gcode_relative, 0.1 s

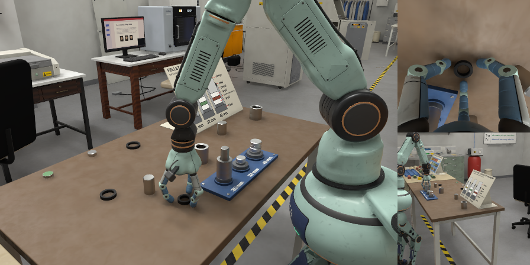R 374 -18 15, 0 0 -100, 69 -72 0, 56, tips 0 -36 147, 31 18 147, -31 18 147. Base. Camera 311 693 511, 3 -92 -39, -100 -3 0

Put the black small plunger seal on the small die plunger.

G91 G1 X0.0 Y0.0 Z0.0 A0.0 B0.0 C0.0 S45.3
